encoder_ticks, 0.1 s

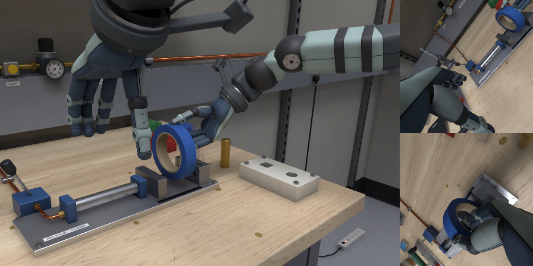R joints 103 27 64 57 26 -36 69, 700 -94 128, 34 93 -11, 17 -17 -97, 10, tips 12 25 104, 17 49 105, 4 47 105, -10 50 102. L joints 144 33 62 115 68 -5 -10, 493 143 212, 0 0 -100, -100 0 0, 81, tips 13 10 103, 18 -89 104, 3 -89 105, -11 -90 102. Torso joints 730. Camera 173 317 328, 71 -64 -29, -66 -75 3
3220,2355,2772,2700,2349,1641,2839,10,12,25,104,17,49,105,4,47,105,-10,50,102,3682,2419,2758,3355,2816,1991,1933,81,13,10,103,18,-89,104,3,-89,105,-11,-90,102,730

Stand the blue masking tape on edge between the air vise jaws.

3211,2359,2777,2705,2343,1652,2842,0,11,48,95,17,35,99,4,38,101,-10,47,101,3682,2419,2758,3355,2816,1991,1933,81,13,10,103,18,-89,104,3,-89,105,-11,-90,102,730
